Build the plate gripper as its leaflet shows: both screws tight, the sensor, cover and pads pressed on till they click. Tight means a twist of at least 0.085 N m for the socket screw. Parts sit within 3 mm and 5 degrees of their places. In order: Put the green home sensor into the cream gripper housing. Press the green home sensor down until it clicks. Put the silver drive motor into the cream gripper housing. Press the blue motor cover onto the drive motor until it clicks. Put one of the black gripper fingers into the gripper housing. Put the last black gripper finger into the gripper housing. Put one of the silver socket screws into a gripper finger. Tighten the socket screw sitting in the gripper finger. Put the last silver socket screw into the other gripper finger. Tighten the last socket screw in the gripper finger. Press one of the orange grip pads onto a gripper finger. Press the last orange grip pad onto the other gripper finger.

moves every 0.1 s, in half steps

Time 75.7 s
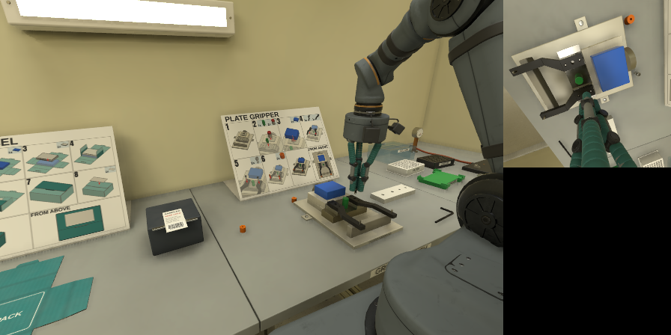C520 R570574403499600502424498565008e577478345

R498512496490486498500
hold
R500504500
hold
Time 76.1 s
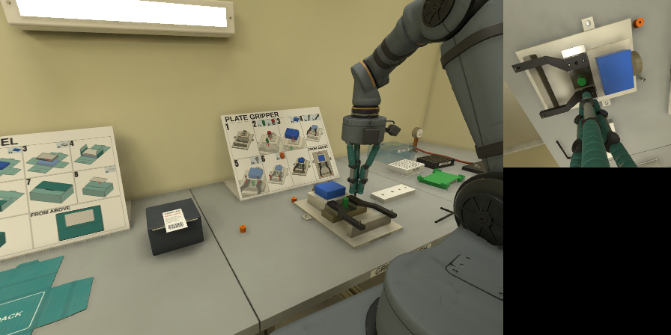C520 R569575403500600500421500562008e576480349

R500500500
hold
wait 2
R499502498
hold
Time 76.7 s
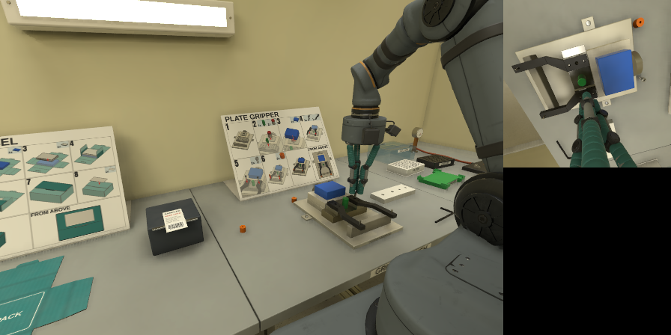C520 R570575403500600500421500562008e576480349

R500504500
R500506500
R500508500
R500510500
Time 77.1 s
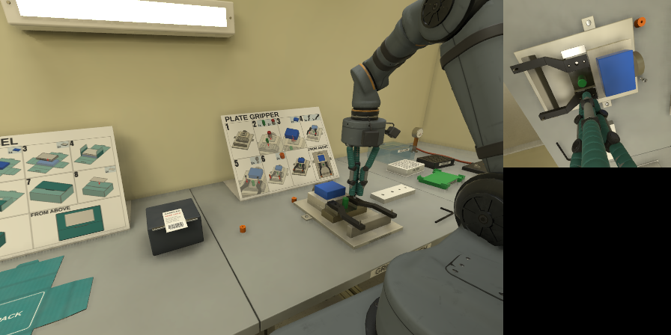C520 R569576403500600500421500562008e576480349

R500510500e503508501
R500510500e504510500
R502510499
R500506500
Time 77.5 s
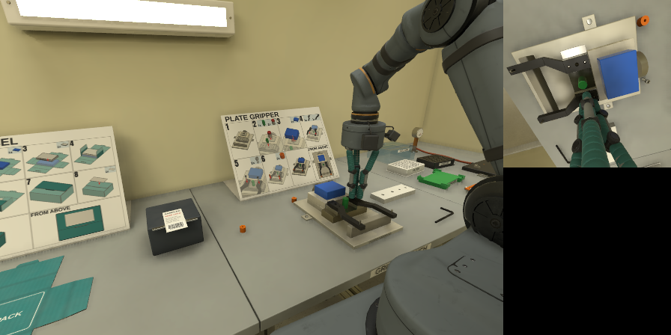C520 R569579403500600500421500562008e577482349

hold
R500500500
hold
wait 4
R500500500500550500500
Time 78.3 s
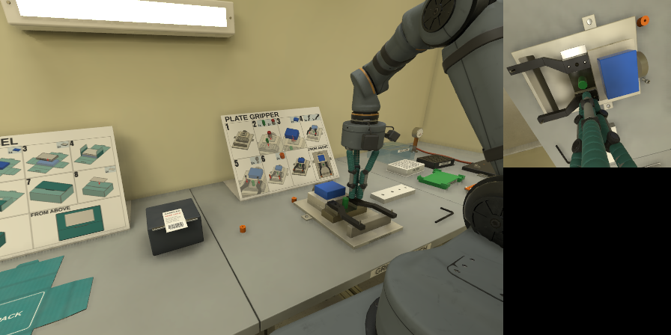C520 R569579403500600500421500562008e577481349

R500500500500600500500
R500500500499620498500
R500500500499620498500
R500500500500622500500
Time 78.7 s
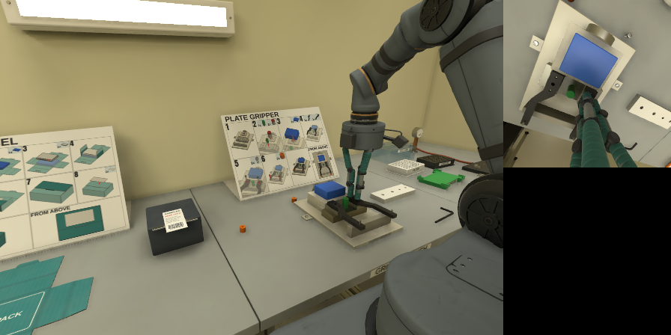C520 R569579403500600500490500599008e577481350

R500500500502620499500
R500500500502622499500e502504499
R500500500500622500500
R500500500501620502500
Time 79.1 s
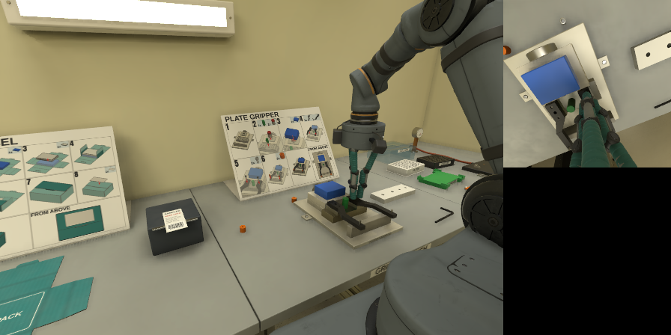C520 R569579403500600500579500562008e577481349

R500500500500620500500
R500500500500622500500
R500500500502620499500
R500500500502622499500e501504497
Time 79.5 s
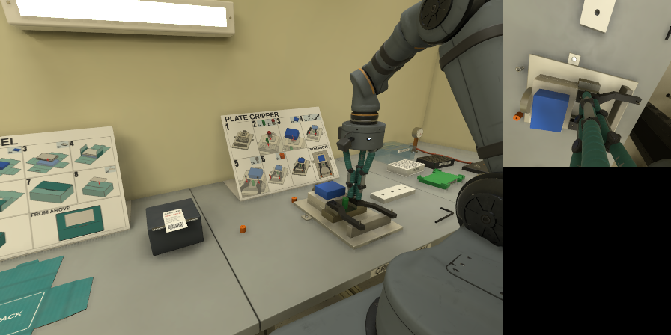C520 R569579403500600500597500477008e576480350

R500500500500622500500
R500500500500620500500
R500500500502620499500
R500500500502620499500
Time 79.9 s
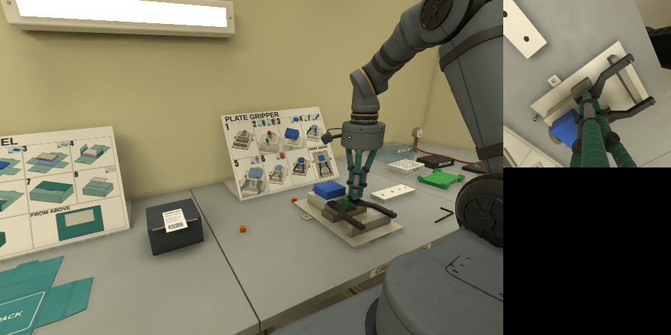C520 R569579403500600500542500409008e576481349

R500500500500620500500
R500500500500622500500
R500500500500622500500e502502499
R500500500500622500500
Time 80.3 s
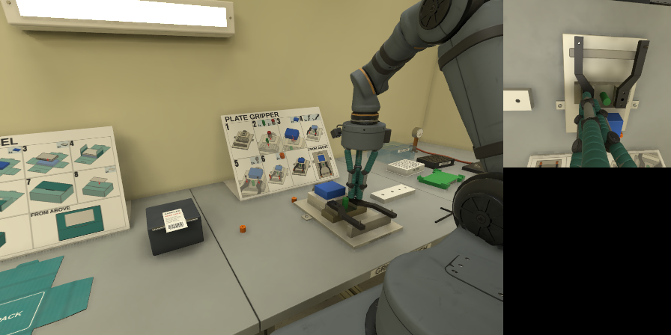C520 R569579403500600500455500411008e576480350

R500500500500620500500
R500502500499620498500
R500502500499614498510
R500502500500574500507
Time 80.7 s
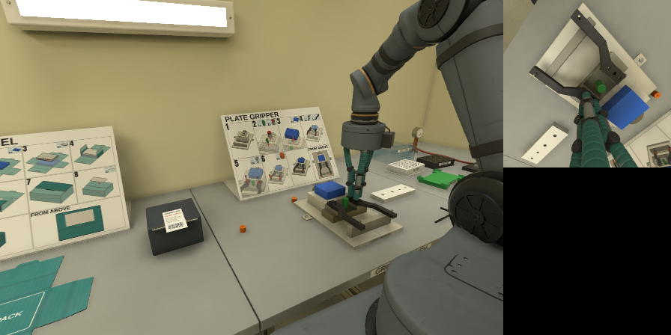C520 R569579403500600500404500473012e576480350

hold
hold
R500498500499492498500
R500496500500450500500e504504498
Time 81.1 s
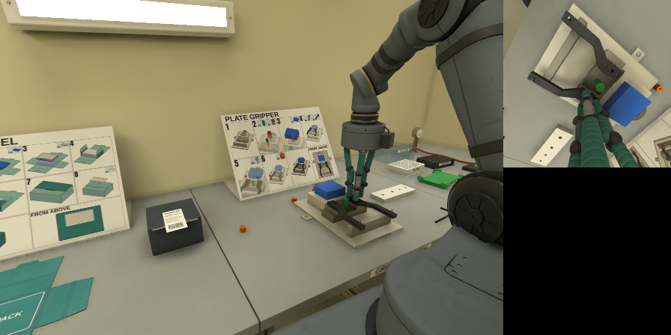C520 R569579403500600500404500472016e576480350

R500496500500404500500
R502496499500382500500
R498498501500378500500
R498500501500378500500
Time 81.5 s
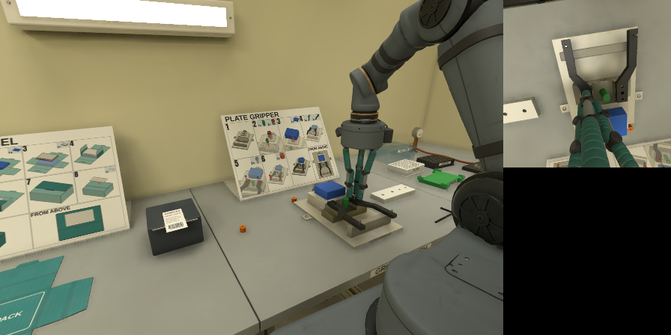C520 R569578403500600500458500409016e576480349

R500500500500378500500
R502500499498378501500
R500500500498380501500e504506500
R501500502498380501500
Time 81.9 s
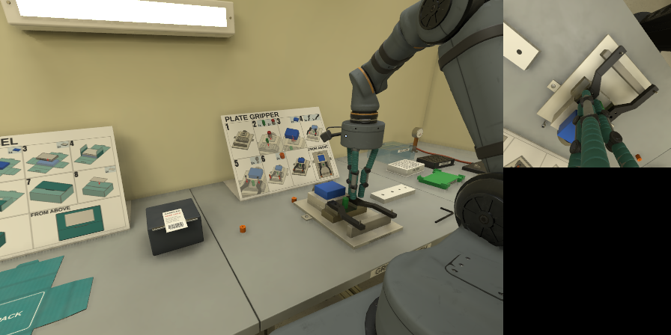C520 R569578403500600500545500411016e576480349

R502500499500378500500
R500500500501380502500
R498500501498380501500
R500500500498378501500
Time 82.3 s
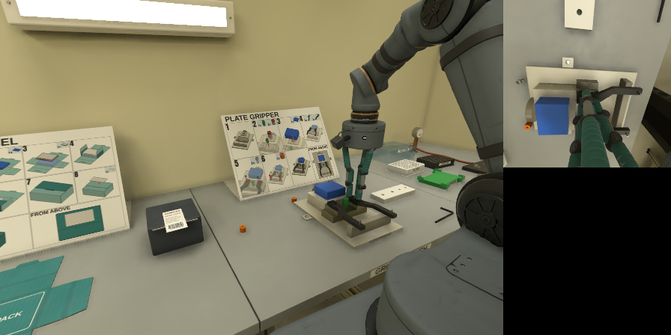C520 R569578403500600500598500479016e576480349

R500502500498378501500
R500500500500378500500
R500500500500380500500e503506496
R500500500500378500500
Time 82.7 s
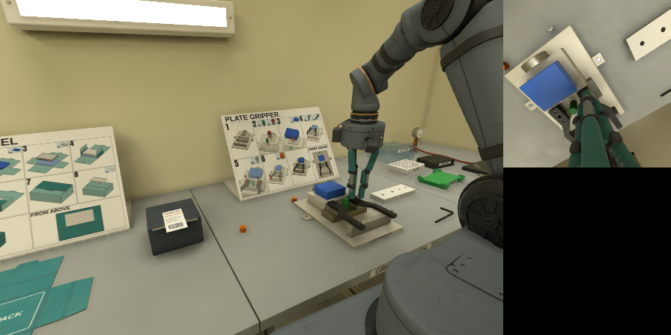C520 R569578403500600500577500564016e577481349

R502500499498380501500
R500500500498380501500
R498500501500378500500
R500500500500380500500
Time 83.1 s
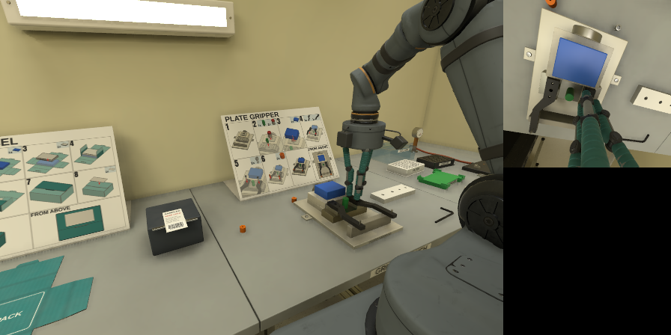C520 R569578403500600500498500600016e577481349

R500500500500380500500
R500502500500378500500
R500504500500388500485
R500502500500428500500
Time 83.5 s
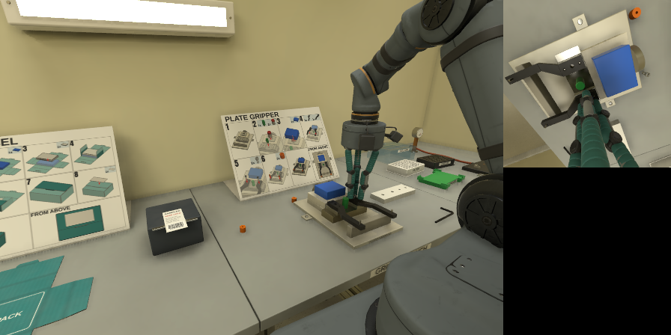C520 R569579403500600500424500566013e577481349

hold
R500500500
hold
R500500500500500500500
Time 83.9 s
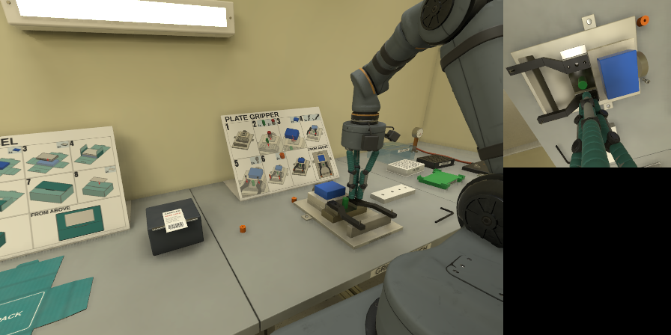C520 R569579403500600500422500562009e577481349

R500500500500508500500
R500500500500550500500e503506501
R500500500499594498500
R500500500500616500500
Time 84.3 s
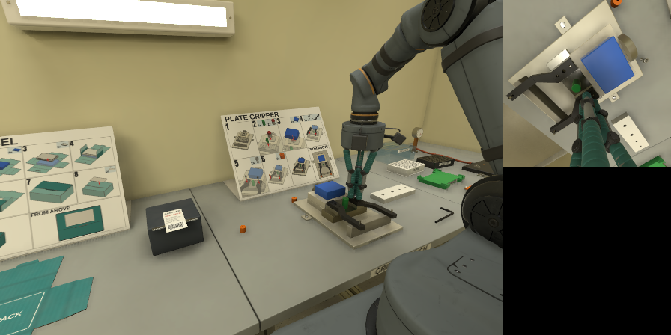C520 R569579403500600500458500591008e577481349

R500500500500622500500
R500500500500622500500
R500500500500620500500
R500500500500620500500e503504501
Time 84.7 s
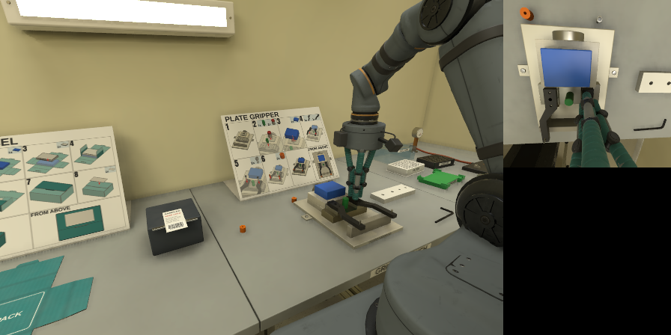C520 R569579403500600500535500594008e576481350

R500500500500620500500
R500500500502622499500
R500500500502622499500
R500500500500620500500
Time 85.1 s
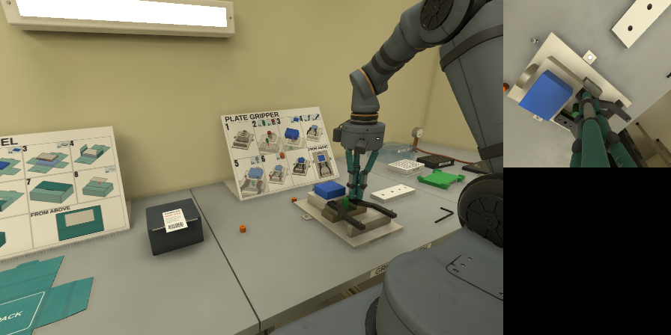C520 R569579403500600500598500521008e576481349

R500500500500622500500
R500500500500622500500e502504499
R500500500502622499500
R500500500502622499500
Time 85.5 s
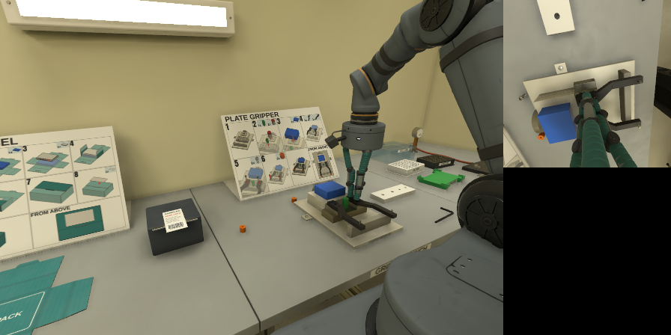C520 R569579403500600500577500436008e576481350

R500500500500622500500
R500500500500620500500
R500500500502622499500e502502499
R500500500502622499500
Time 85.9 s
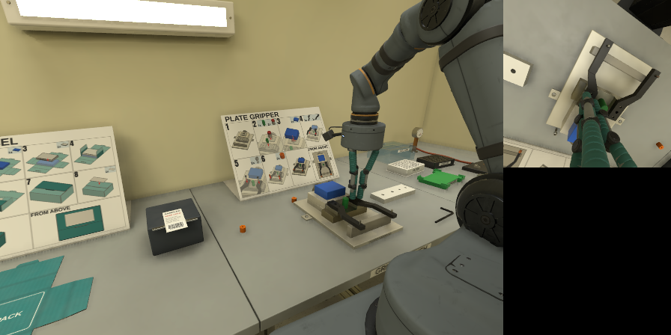C520 R569579403500600500498500400008e576481350

R500500500500622500500
R500500500500620500500
R500500500500620500500
R500500500500620500500
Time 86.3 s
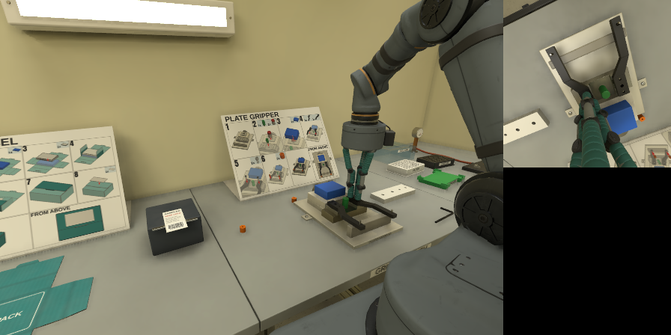C520 R570579403499600500421500439008e576480350

R500500500499614498510
R500500500499572498507e500504500
hold
R500500500500504500500
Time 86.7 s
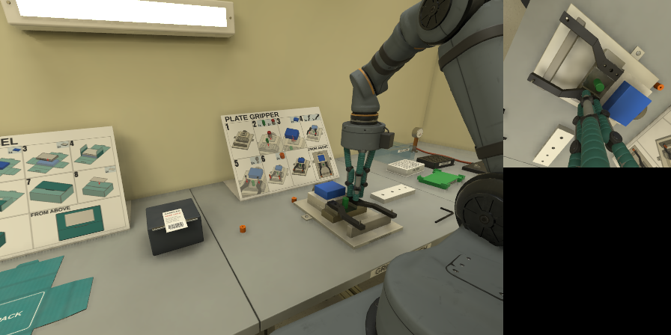C520 R570579403500600500402500478016e576481350

hold
hold
hold
hold
R502498499500450500500
